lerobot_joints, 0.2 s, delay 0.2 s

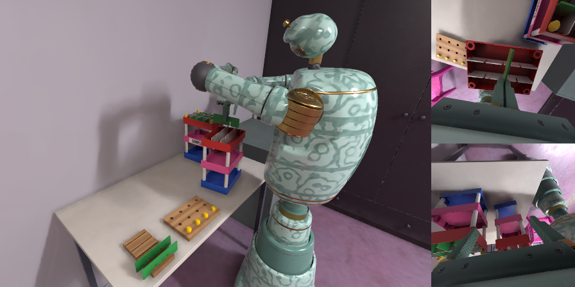R joints 86 82 -88 102 -90 90 -102, 398 -371 303, -1 50 -87, -100 -2 0, 110. L joints 107 0 -95 88 -109 104 50, 390 -75 363, -1 1 -100, -9 -100 -1, 2. Torso joints 401. Base. Camera 4 827 679, 39 -82 -42, -89 -45 4
{"right_j1.pos": 86.3, "right_j2.pos": 81.8, "right_j3.pos": -87.8, "right_j4.pos": 101.9, "right_j5.pos": -89.9, "right_j6.pos": 90.1, "right_j7.pos": -102.5, "right_grip.pos": 100, "left_j1.pos": 107.1, "left_j2.pos": -0.5, "left_j3.pos": -95.0, "left_j4.pos": 88.4, "left_j5.pos": -109.1, "left_j6.pos": 103.7, "left_j7.pos": 50.2, "left_grip.pos": 2, "t1.pos": 400.9, "forward.pos": 0.0, "left.pos": 0.0, "turn_left.pos": 0.0}

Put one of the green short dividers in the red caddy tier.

{"right_j1.pos": 86.3, "right_j2.pos": 81.8, "right_j3.pos": -87.8, "right_j4.pos": 101.9, "right_j5.pos": -89.8, "right_j6.pos": 90.1, "right_j7.pos": -102.5, "right_grip.pos": 100, "left_j1.pos": 103.5, "left_j2.pos": -8.0, "left_j3.pos": -96.0, "left_j4.pos": 81.1, "left_j5.pos": -111.3, "left_j6.pos": 101.2, "left_j7.pos": 57.2, "left_grip.pos": 0, "t1.pos": 400.9, "forward.pos": 0.2, "left.pos": 0.1, "turn_left.pos": 0.0}
